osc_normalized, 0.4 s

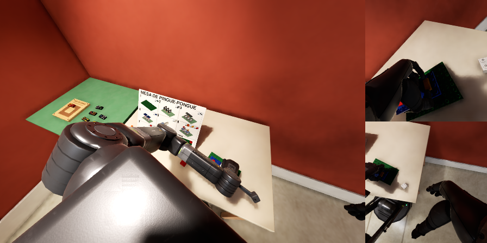R 332 -330 314, -57 29 -77, 81 8 -57, 96, tips 15 -12 123, 21 106 124, 4 106 125, -13 107 122, -28 104 102. L 334 -23 58, 3 -1 -100, -100 -8 -3, 16, tips 16 -25 106, 18 -68 108, 6 -45 62, -10 -43 56, -22 -42 51. Base. Head 40 52. Camera 48 46 724, 47 40 -79, 64 -77 0

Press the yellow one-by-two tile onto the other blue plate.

[0.002, 0.000, 0.000, 0.000, 0.000, 0.000, -1.00, 0.000, 0.000, 0.000, 0.000, 0.000, 0.000, 0.000, 0.000, 0.000, 0.000, 0.000, 0.000, 0.000, 0.000, 0.000, 0.001, -0.002, 0.030, 0.000, 0.000, 0.000, 0.58, -0.001, 0.015, 0.004, -0.001, -0.006, 0.001, 0.000, 0.000, 0.000, 0.000, 0.000, 0.000, 0.000, 0.000, 0.000, 0.000, 0.000, 0.000, 0.000, 0.000]
